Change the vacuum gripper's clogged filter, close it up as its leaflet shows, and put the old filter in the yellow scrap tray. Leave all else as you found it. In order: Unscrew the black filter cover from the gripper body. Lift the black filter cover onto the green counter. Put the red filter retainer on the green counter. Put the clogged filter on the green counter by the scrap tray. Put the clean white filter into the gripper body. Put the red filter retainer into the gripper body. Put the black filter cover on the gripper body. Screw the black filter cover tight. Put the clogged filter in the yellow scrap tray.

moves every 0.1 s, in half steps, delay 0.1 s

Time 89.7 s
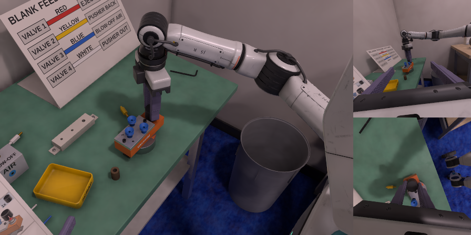C548 R495669405500600500539500408037e568619395 L482640308524507597597504476128e497672185

hold
hold
hold
R500496502500502500500
R499490504500504500500
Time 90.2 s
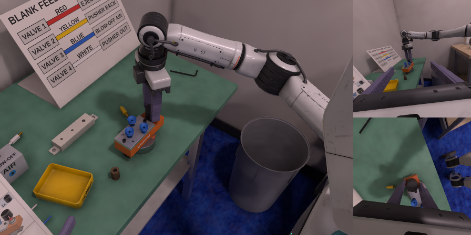C548 R495669405500600500539500408047e568619395 L482640308524507597597504476128e497672185

R500480502500504500500
R500470500500502500496
R496464491502488502500
R489466477503468505500
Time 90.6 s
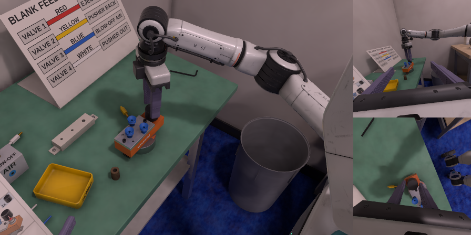C548 R495664405500600500538500407047e567616394 L482640308524507597597504476128e497672185

R481472463507448506500
R477480452509434508500
R476488450511426506500
R476492452513426507500
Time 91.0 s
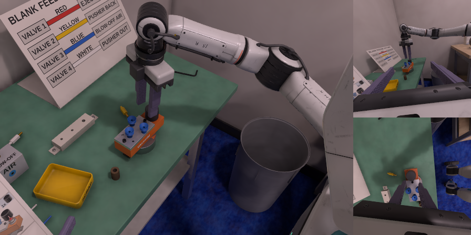C548 R491659397494600504573507432043e567614394 L482640308524507597597504476128e497672185

R475496454513426507500
R477498456513426505500
R477500456515426505500
R477502456517428506500
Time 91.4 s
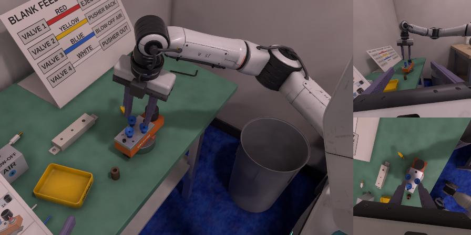C548 R486658388487599509596515476043e566614393 L482640308524507597597504476128e497672185

R477506456520428504500
R475508456522428505500
R473512453523430505500
R474518451526430503500
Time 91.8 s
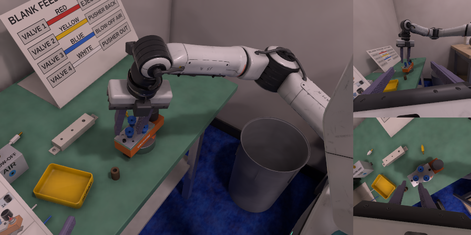C548 R480659377475596515590517539043e564615393 L482640308524507597597504476128e497672185

R471530453528432502500
R471542455528434502500
R477548464524444503500
R486548481518460504500
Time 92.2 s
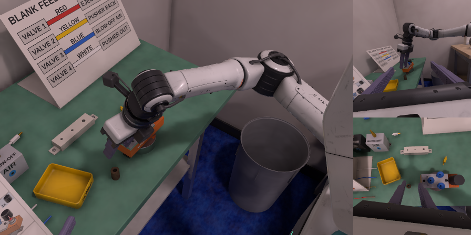C548 R475665368466592519563507578043e562617391 L482640308524507597597504476128e497672185

R495536493510478502500
R498516498504492501500
hold
hold
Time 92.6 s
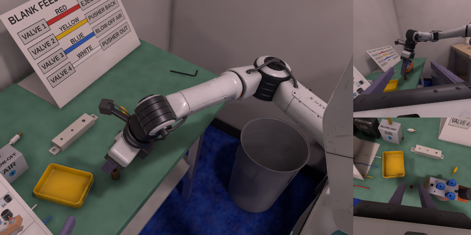C548 R473673365461590520546500589043e562620391 L482640308524507597597504476128e497672185

R500502500
R500512502
R500524502500500500490
R500530500
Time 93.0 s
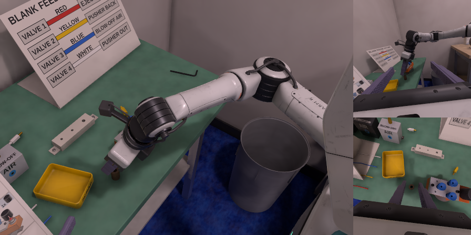C548 R473675365461590520546500589043e562621391 L482640308524507597597504476128e497672185

R500528498
R500522500
R500516500
R500510500
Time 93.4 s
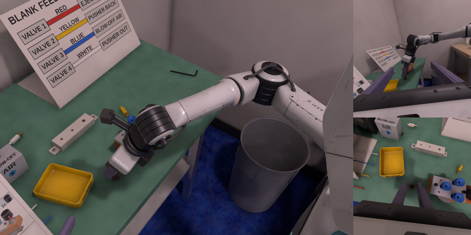C548 R473680365461590520546500589033e562624391 L482640308524507597597504476128e497672185

R500506500
hold
hold
R500500500500500500484
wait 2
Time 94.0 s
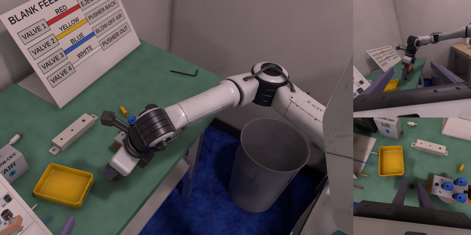C548 R473681365461590520546500589033e563625391 L482640308524507597597504476128e497672185

hold
hold
hold
R500494500500500500496
R500486500
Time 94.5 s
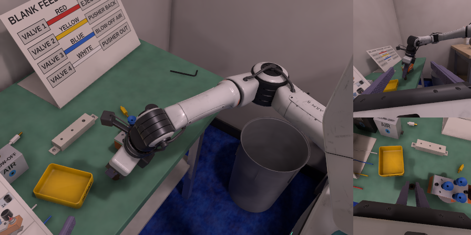C548 R473681365461590520546500589020e562624392 L482640308524507597597504476128e497672185

R500476500
R496468499
R477464495498498500500
R453464488498494500500
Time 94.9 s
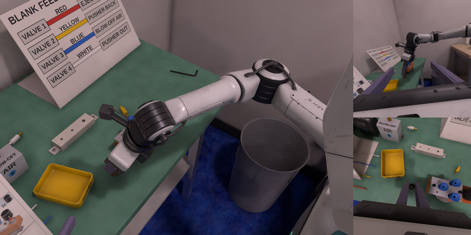C548 R471674365461590519545500589020e561621390 L482640308524507597597504476128e497672185

R428472481500490500500
R411476477500488502500
R403482473500486502500
R407488474502484502500
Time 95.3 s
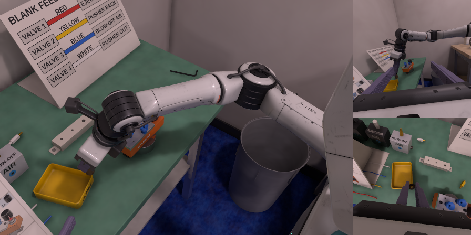C548 R455669360461591516539501592020e551619383 L482640308524507597597504476128e497672185

R431502479503488503500
R455514488502494502500
R478514495
hold
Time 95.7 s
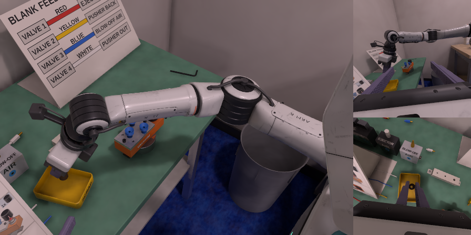C548 R442671356459590513532500595020e541619370 L482640308524507597597504476128e497672185

hold
hold
R498516498
R499530496
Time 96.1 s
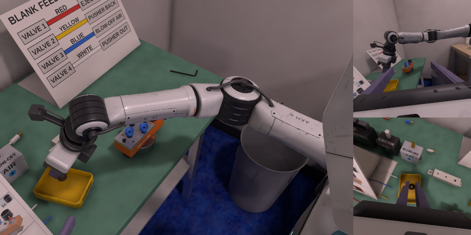C548 R442672356459590513532500595020e541619370 L482640308524507597597504476128e497672185

R499534496
R499530496
R500524498
R500518498
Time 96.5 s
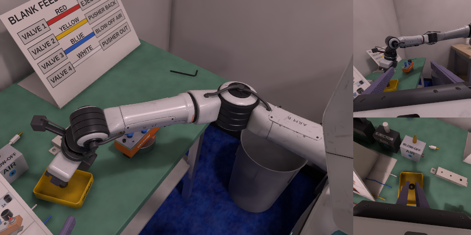C548 R442678355459590514532500595020e541622370 L482640308524507597597504476128e497672185

R500512500
R500508500
hold
hold
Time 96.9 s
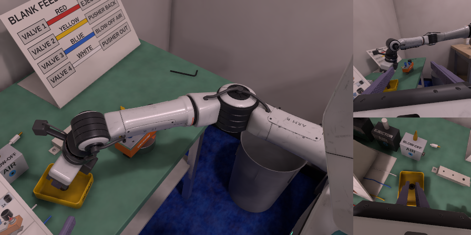C548 R442680355459590514532500595020e541624370 L482640308524507597597504476128e497672185

R500502500500500500510
hold
hold
hold
R500496500
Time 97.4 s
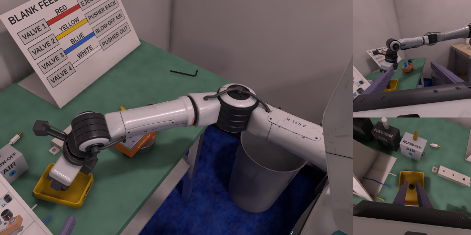C548 R442681355459590514532500595030e541624370 L482640308524507597597504476128e497672185

R500492500
R500484500
R500478500
R502468500500500500540
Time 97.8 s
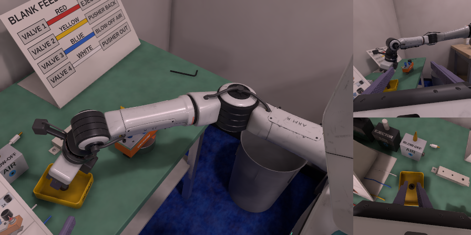C548 R442679355459590514532500595030e541623370 L482640308524507597597504476128e497672185

R506456499500500500540
R515440497500500500540
R526422495500500500540
R534416493500500500540
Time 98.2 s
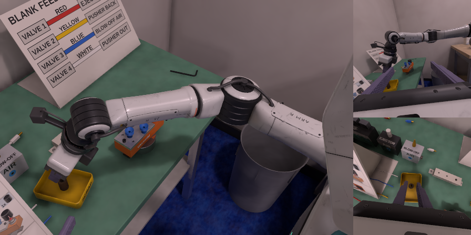C548 R444667355458590514532500595043e542616372 L482640308524507597597504476128e497672185

R540418494500500498526
R538442494
R532480495
R519504496
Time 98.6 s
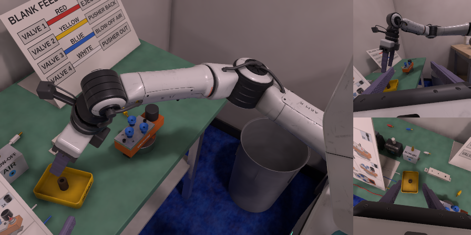C548 R452652353458590514532500595080e546610376 L482640308524507597597504476128e497672185

hold
hold
hold
hold
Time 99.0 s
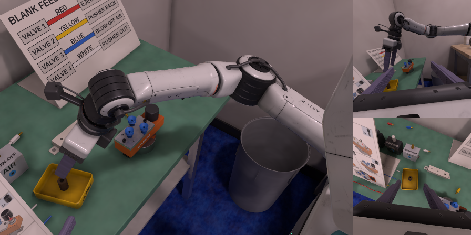C548 R454653353459590514532500595080e547610377 L482640308524507597597504476128e497672185

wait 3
R502500500
hold
R500500500
hold
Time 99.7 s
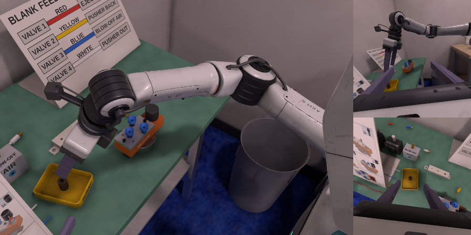C548 R454653353459590514532500595080e547610377 L482640308524507597597504476128e497672185

hold
hold
hold
hold
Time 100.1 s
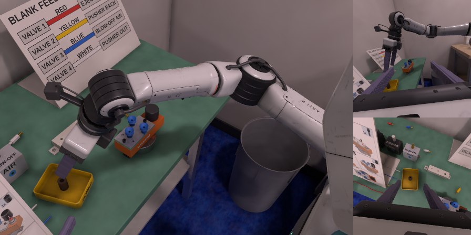C548 R454653353459590514532500595080e547610377 L482640308524507597597504476128e497672185

hold
hold
hold
hold
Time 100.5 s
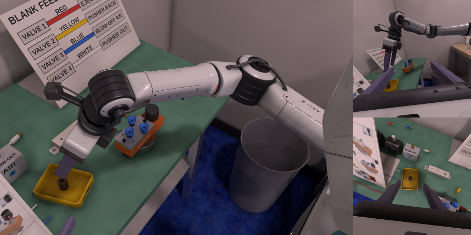C548 R454653353459590514532500595080e547610377 L482640308524507597597504476128e497672185

done
